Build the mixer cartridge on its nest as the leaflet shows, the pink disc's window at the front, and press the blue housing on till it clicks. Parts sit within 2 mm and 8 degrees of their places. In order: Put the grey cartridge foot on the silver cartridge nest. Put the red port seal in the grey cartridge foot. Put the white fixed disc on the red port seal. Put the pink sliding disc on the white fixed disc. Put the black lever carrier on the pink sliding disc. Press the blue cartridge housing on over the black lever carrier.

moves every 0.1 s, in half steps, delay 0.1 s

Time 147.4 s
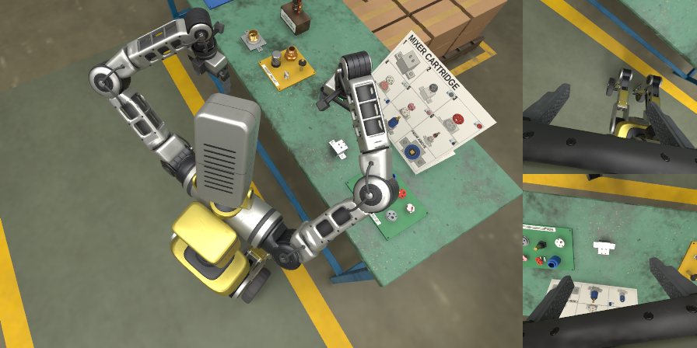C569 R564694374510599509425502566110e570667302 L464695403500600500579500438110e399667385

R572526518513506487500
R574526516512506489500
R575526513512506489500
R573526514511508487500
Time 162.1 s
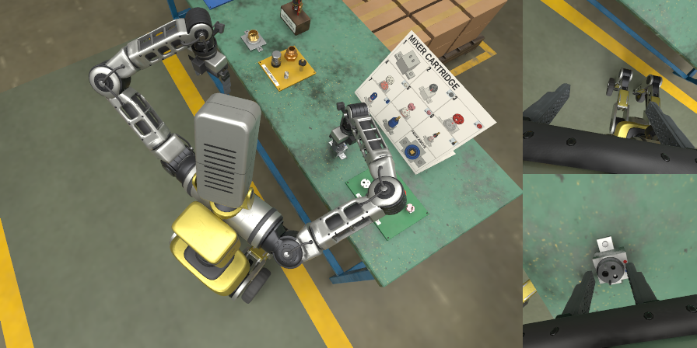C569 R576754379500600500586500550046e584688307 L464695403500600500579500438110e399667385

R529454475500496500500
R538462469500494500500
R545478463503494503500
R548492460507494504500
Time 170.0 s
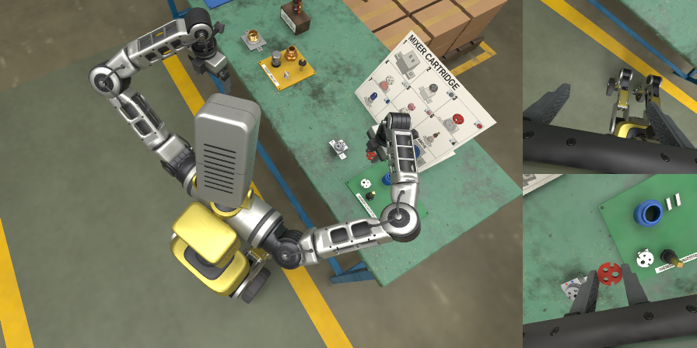C569 R597742363500600500524500403033e588685291 L464695403500600500579500438110e399667385

R472502523500536500500
R472502521500538500500e486484520
R472504521500538500500
R474506520502536500500
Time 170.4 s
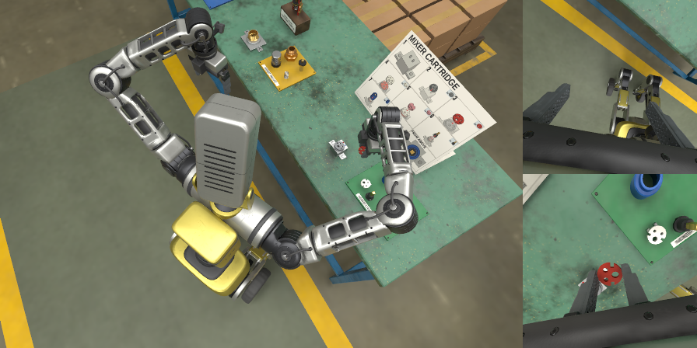C569 R591742368500600500495500400033e585682296 L464695403500600500579500438110e399667385

R474508520500536500500
R472506521500536500500
R472506521500536500500
R474506520500536500500e496506519
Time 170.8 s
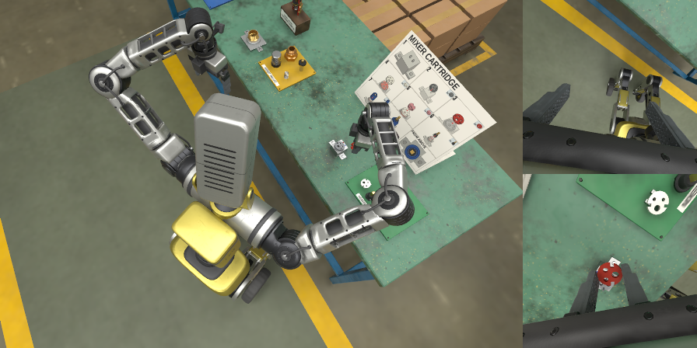C569 R584744372500600500468500405033e583681301 L464695403500600500579500438110e399667385

R474506520500536500500e498508519
R474506520500536500500
R477508518500538500500
R481514517500538500500
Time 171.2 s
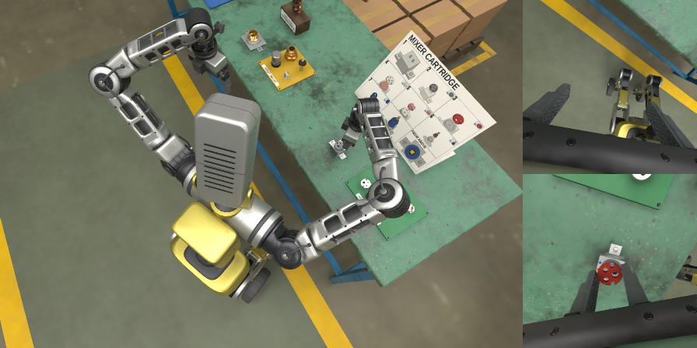C569 R579745377500600500442500418033e581681305 L464695403500600500579500438110e399667385

R484522512500536502500
R488528509500534500500
R493528504500520500500
R498524500502506500500
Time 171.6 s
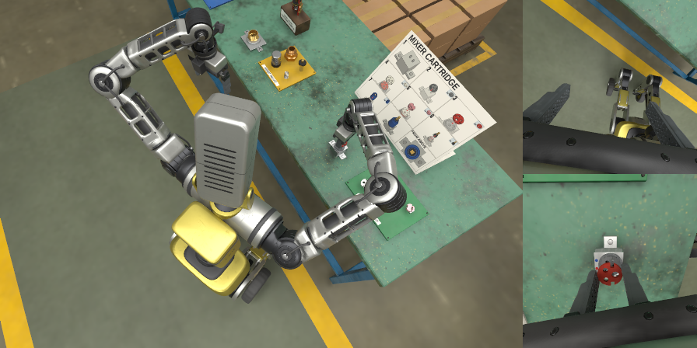C569 R576751379500600500425500434033e580682308 L464695403500600500579500438110e399667385

R502514500
R500504500500500500500
hold
R500500500
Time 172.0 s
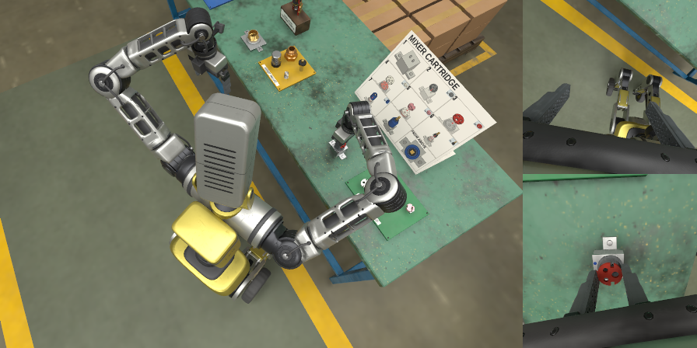C569 R576753379500600500425500434033e581682308 L464695403500600500579500438110e399667385

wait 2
R498502500
hold
R498504500
R500504500
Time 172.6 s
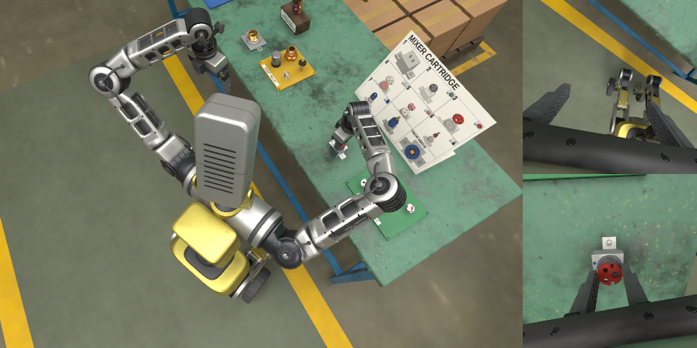C569 R576753379500600500425500434033e581682309 L464695403500600500579500438110e399667385

R500504500
hold
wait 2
R500502502
R500504502
